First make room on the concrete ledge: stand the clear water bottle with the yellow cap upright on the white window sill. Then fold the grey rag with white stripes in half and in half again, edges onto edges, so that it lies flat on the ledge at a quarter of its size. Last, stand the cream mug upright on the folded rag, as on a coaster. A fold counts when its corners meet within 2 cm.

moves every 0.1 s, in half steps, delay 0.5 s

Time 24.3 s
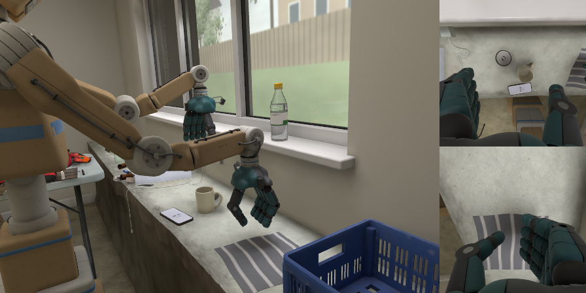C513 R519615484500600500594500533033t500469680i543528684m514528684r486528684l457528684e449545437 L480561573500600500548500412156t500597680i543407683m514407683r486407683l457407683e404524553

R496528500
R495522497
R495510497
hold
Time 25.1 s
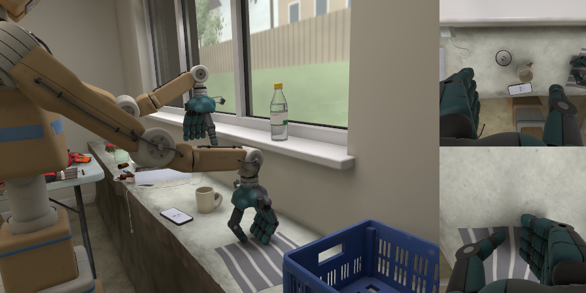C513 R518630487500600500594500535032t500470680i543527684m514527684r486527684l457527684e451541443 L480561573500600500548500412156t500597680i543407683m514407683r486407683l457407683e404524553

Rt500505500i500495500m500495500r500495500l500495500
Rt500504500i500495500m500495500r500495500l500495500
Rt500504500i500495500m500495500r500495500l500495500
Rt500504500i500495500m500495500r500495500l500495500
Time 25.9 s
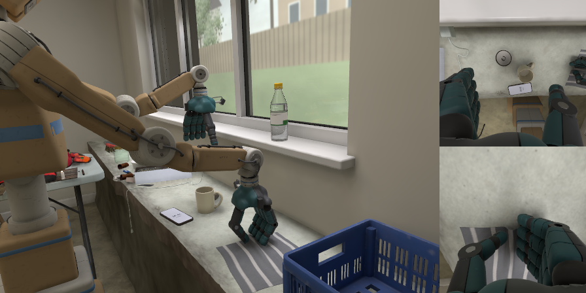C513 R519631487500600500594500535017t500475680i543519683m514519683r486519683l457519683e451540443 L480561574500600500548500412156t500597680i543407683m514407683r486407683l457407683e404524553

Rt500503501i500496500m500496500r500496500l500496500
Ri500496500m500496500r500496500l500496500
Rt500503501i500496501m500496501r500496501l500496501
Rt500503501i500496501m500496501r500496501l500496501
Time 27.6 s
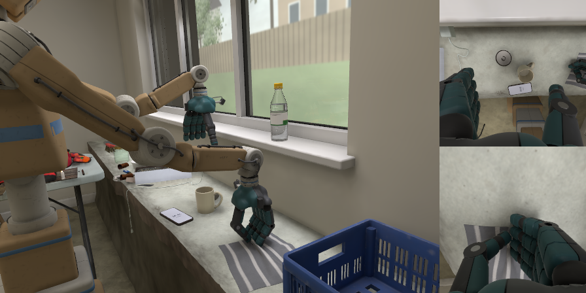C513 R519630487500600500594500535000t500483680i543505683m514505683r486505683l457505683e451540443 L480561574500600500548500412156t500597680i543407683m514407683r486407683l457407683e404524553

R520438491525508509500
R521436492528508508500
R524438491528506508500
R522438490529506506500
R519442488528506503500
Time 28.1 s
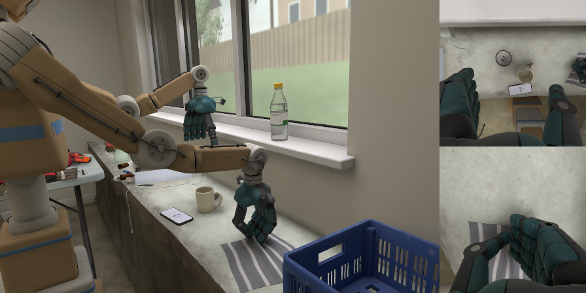C513 R521625486497599510595500532000t500483680i543505683m514505683r486505683l457505683e453542437 L480561574500600500548500412156t500597680i543407683m514407683r486407683l457407683e404524553

R493464484523500493500
R470480484519496481500
R449492483514496473500
R442494483513494468500
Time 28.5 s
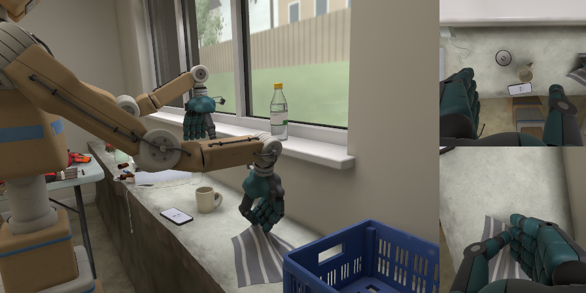C513 R527610485493594533596498526000t500483680i543505683m514505683r486505683l457505683e457540427 L480561573500600500548500412156t500597680i543407683m514407683r486407683l457407683e404524553

R435502483511490467500
R435510483509488470500
R436516486505486473500
R437520487501484475500
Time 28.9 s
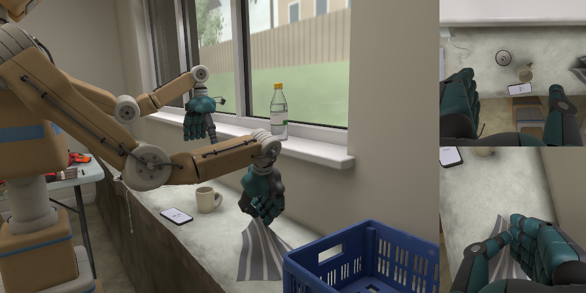C513 R521606481506589545594480527000t500483680i543505683m514505683r486505683l457505683e447551412 L480561573500600500548500412156t500597680i543407683m514407683r486407683l457407683e404524553

R441524492497484479500
R447530495489482484500
R452536498485482486500
R458538500483484485500
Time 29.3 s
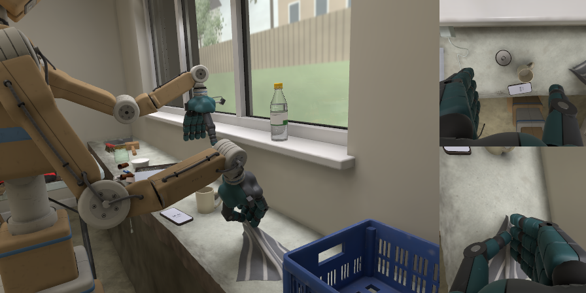C513 R510608478520584551586460533000t500483680i543505683m514505683r486505683l457505683e426564402 L480561573500600500548500412156t500597680i543407683m514407683r486407683l457407683e404524553

R461536502483486485500
R464538501483488485500
R470536503483492485500
R474534505485492486500
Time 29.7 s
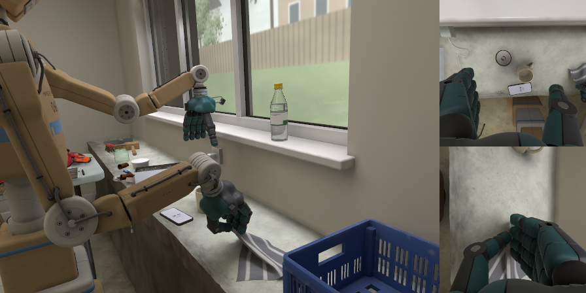C513 R498616477526584547573451548000t500483680i543505683m514505683r486505683l457505683e411569402 L480561573500600500548500412156t500597680i543407683m514407683r486407683l457407683e404523553

R479524503487494490500
R490510501
hold
hold
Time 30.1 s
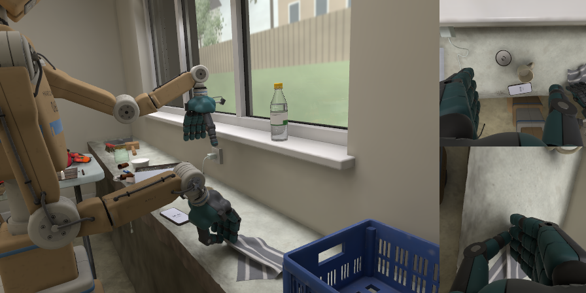C513 R491625477532586539562450560000t500483680i543505683m514505683r486505683l457505683e398572410 L480561573500600500548500412156t500597680i543407683m514407683r486407683l457407683e404523553

hold
hold
hold
Rt500507498i500497499m500497499r500497499l500498499
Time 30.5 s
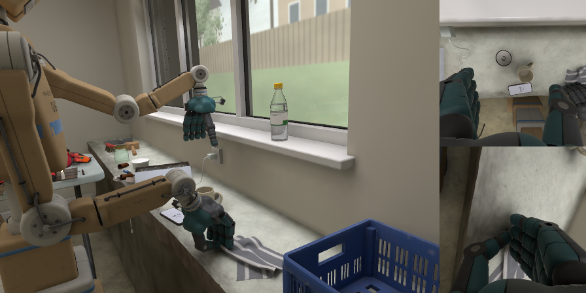C513 R490628477534587536560450563000t500483680i543505683m514505683r486505683l457505683e394572413 L480561573500600500548500412156t500597680i543407683m514407683r486407683l457407683e404523553

Rt500501499i500504500m500504500r500504500l500504500
Rt500494500i500512500m500512500r500512500l500512500
Rt500489501i500516500m500511499r500516500l500516500
Rt500489501m500513500
Ri500510500m500510500r500510500l500510500
Rt500496500
Rt500497500
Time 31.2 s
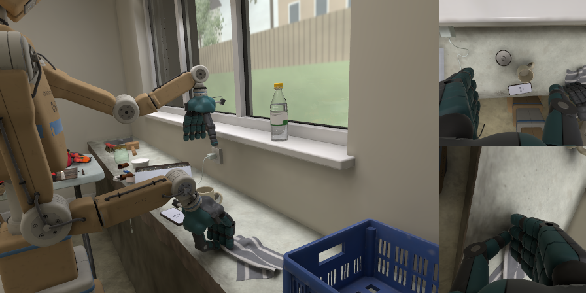C513 R490628477534587536560450563000t500483680i543509684m514509684r486509684l457509684e394572413 L480561573500600500548500412156t500597680i543407683m514407683r486407683l457407683e404523553

Rt500497500
Rt500497500
Rt500497500
Rt500497500
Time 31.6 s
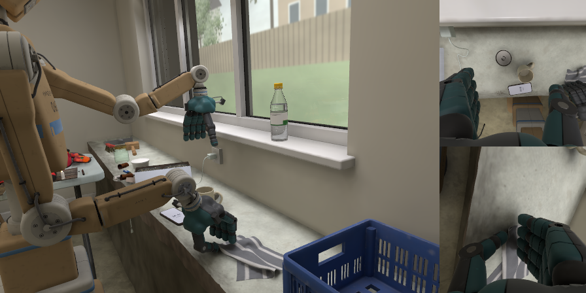C513 R490628477534587536560450563024t500474680i543524684m514524684r486524684l457524684e394572413 L480561574500600500548500412156t500597680i543407683m514407683r486407683l457407683e404523553

Rt500496501
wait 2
R485486486t500492501i500504500m500504500r500504500l500504500
R474472474t500485501i500510500m500510500r500510500l500510500
R475448475493500507500t500486500i500512500m500512500r500512500l500512500
R487432480484500514500t500491500
R519436477482504517500t500496500
R548450461480506521500
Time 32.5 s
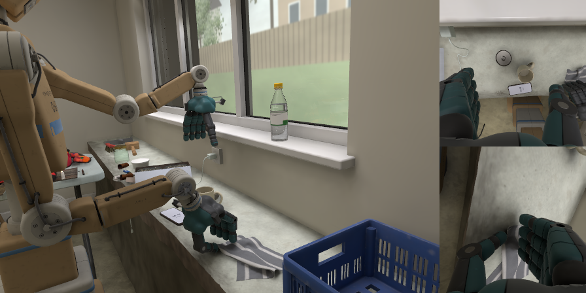C513 R488626475534587536560450563031t500470680i543527684m514527684r486527684l457527684e393572412 L480561574500600500548500412156t500597680i543407683m514407683r486407683l457407683e404523553

R569464449484508518500
R579476441489510514500
R578482438490512513500
R580480439488512511500
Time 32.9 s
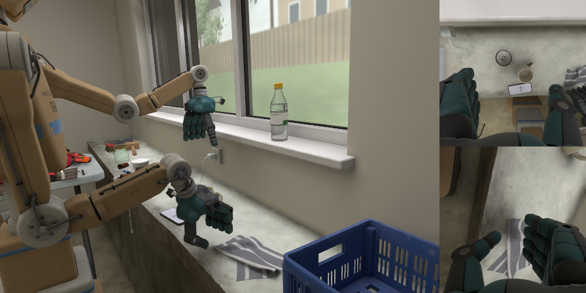C513 R486615470528592528564461566051t500460681i543537684m514537684r486537684l457537684e398572411 L480561574500600500548500412156t500597680i543407683m514407683r486407683l457407683e404523553

R579482441488510511500
R576482441491510511500
R577482440491510511500
R575482440489510510500
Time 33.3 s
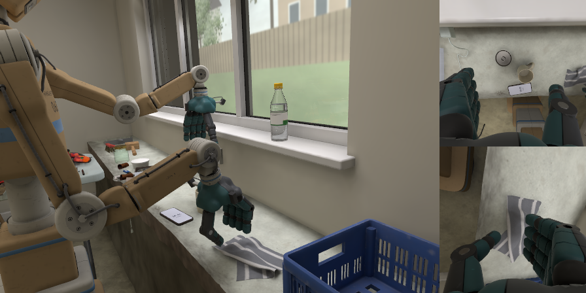C513 R502611458517597517573476564052t500460681i543537684m514537684r486537684l457537684e423565403 L480561573500600500548500412156t500597680i543407683m514407683r486407683l457407683e404524553

R572484444489510510500
R567484449490510508500
R551486459492508505500
R534488472495506504500
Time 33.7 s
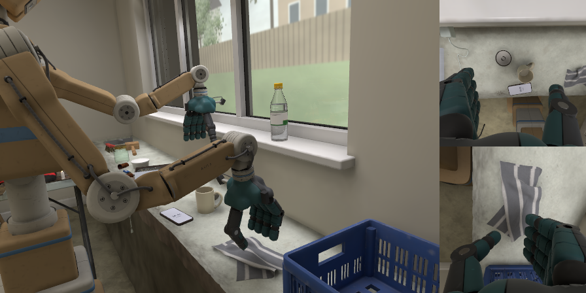C513 R522608443507599507580490559052t500460681i543537684m514537684r486537684l457537684e442554399 L480561573500600500548500412156t500597680i543407683m514407683r486407683l457407683e404524553

R514492485
R502494497
hold
hold
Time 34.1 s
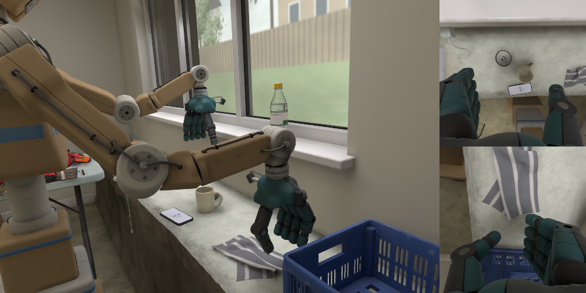C513 R536606433500600501584499554052t500460681i543537684m514537684r486537684l457537684e456542402 L480561573500600500548500412156t500597680i543407683m514407683r486407683l457407683e404524553

hold
hold
hold
hold
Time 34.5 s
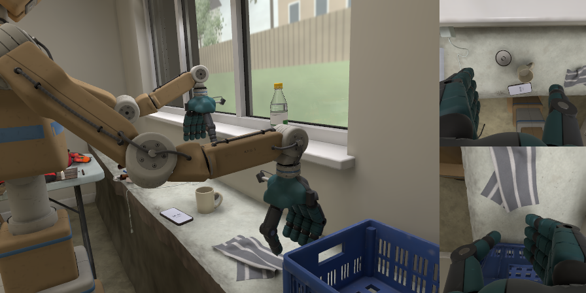C513 R537606432500600501585500553052t500460681i543537684m514537684r486537684l457537684e458539402 L480561573500600500548500412156t500597680i543407683m514407683r486407683l457407683e404524553

R496496502
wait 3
R485510512t500501500i500499500m500499500r500499500l500499500
R474528526498502499500
R466546540498504499500
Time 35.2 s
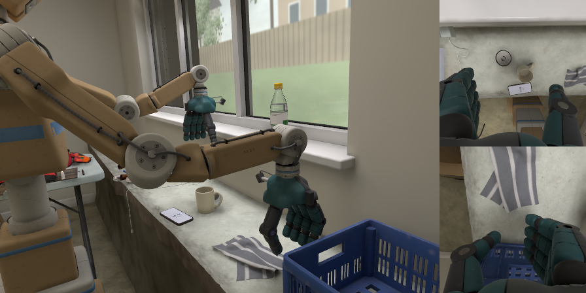C513 R537606432500600501585500553052t500460681i543537684m514537684r486537684l457537684e458540403 L480561573500600500548500412156t500597680i543407683m514407683r486407683l457407683e404524553

R461554548500506500500
R459558547500506500500
R463554541500504500500
R474548526
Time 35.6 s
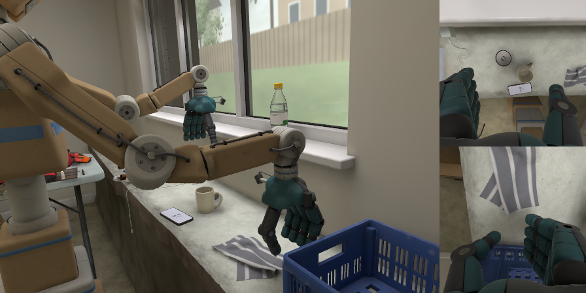C513 R535609435500600500585500553051t500460681i543537684m514537684r486537684l457537684e456542404 L480561573500600500548500412156t500597680i543407683m514407683r486407683l457407683e404524553

R486540510501502498500
R493532503
R496526500
R497512501
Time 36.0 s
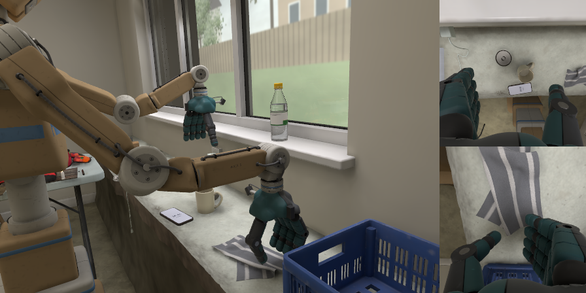C513 R527624445500600500587500549050t500460681i543536684m514536684r486536684l457536684e451548411 L480561573500600500548500412156t500597680i543407683m514407683r486407683l457407683e404524553

R496504500
hold
Rt500501500
Rt500503500i500497500m500497500r500497500l500497500
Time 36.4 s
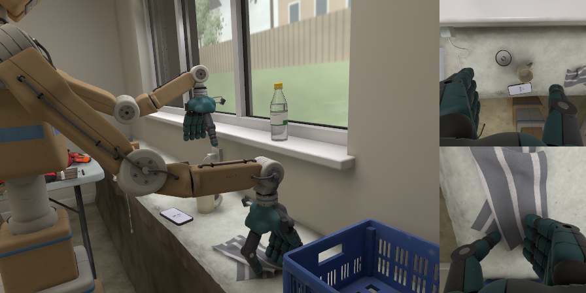C513 R526630446500600500587500549050t500460681i543536684m514536684r486536684l457536684e450549414 L480561573500600500548500412156t500597680i543407683m514407683r486407683l457407683e404524553

R497504501t500505500i500495500m500495500r500495500l500495500
R499504502i500495500m500495500r500495500l500495500
R501504503t500505500i500495500m500495500r500495500l500495500
R501504503t500505500i500495500m500495500r500495500l500495500
R499504502t500505500i500495500m500495500r500495500l500495500
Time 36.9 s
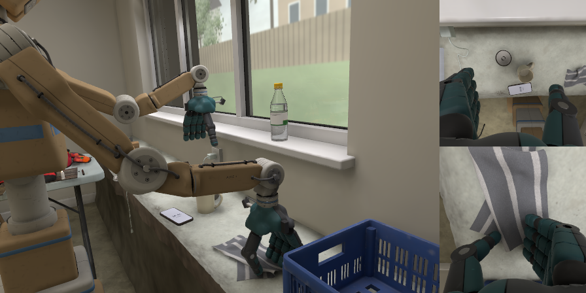C513 R526631446500600500587500549050t500460681i543536684m514536684r486536684l457536684e451548414 L480561573500600500548500412156t500597680i543407683m514407683r486407683l457407683e404524553

R499504502t500505500i500495500m500495500r500495500l500495500
R499504502t500505500i500495500m500495500r500495500l500495500
R501504503t500505500i500495500m500495500r500495500l500495500
R501504503t500505500i500495500m500495500r500495500l500495500
